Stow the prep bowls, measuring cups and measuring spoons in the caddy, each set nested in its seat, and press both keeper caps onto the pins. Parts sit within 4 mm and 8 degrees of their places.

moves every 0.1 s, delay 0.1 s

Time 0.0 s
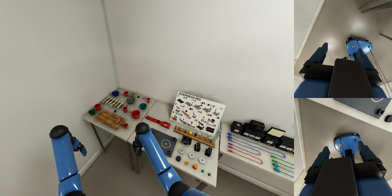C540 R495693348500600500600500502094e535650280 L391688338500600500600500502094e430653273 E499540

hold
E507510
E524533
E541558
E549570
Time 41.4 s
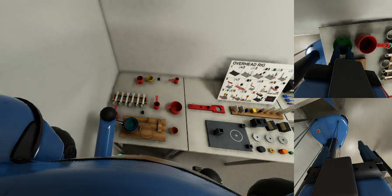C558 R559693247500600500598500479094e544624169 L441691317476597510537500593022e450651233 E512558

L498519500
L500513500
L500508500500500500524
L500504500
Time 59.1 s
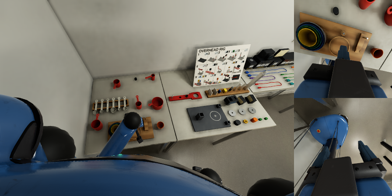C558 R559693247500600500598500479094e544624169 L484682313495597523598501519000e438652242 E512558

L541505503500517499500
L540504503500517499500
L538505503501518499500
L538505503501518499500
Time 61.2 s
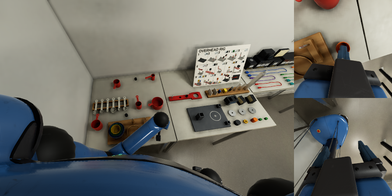C558 R559693247500600500598500479094e544624169 L524695320509597523593500463000e455655260 E512558

L500507499500500500520
L500504500
hold
hold
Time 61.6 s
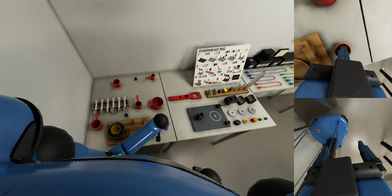C558 R559693247500600500598500479094e544624169 L524699320509597523593500463000e455655260 E512558

L500500500
hold
hold
hold
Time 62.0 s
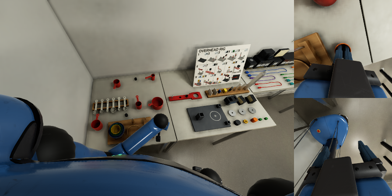C558 R559693247500600500598500479094e544624169 L524699320509597523593500463010e455655260 E512558

hold
L500495500
L499489501
L498481501500499500500
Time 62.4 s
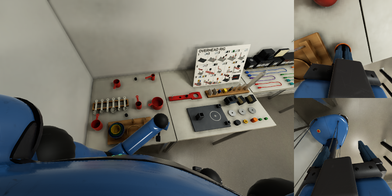C558 R559693247500600500598500479094e544624169 L524697320509597523593500463010e455655260 E512558

L494474499500497500500
L484470497500492500500
L474470496499488500500
L465477495498485500500
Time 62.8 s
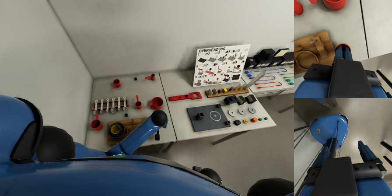C558 R559693247500600500598500479094e544624169 L519686319508597524596500471010e454655260 E512558

L459485495498483500500
L455490495498482501500
L454493496499482501500
L456494496500482501500
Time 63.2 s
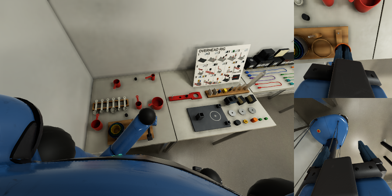C558 R559693247500600500598500479094e544624169 L501679317502597523600499496011e448655255 E512558

L458495495500482501500
L459498495500482501500
L460500495500482501500
L459500494500482501500
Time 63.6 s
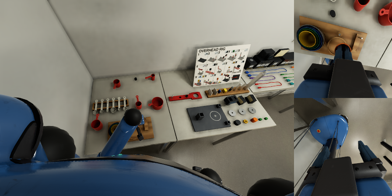C558 R559693247500600500598500479094e544624169 L482678315495597522597500523011e441653245 E512558

L459500494501482501500
L459501495502483501500
L460502496502483501500
L466503496501485501500
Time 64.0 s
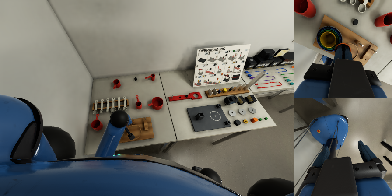C558 R559693247500600500598500479094e544624169 L464678312489597521588499548011e440651234 E512558

L473503495501488501500
L481504496501492501500
L488504498501496501500
hold
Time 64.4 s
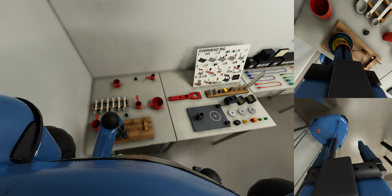C558 R559693247500600500598500479094e544624169 L453679310485597520579499562011e443648226 E512558

L499501500
hold
hold
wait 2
L500505499499499501500
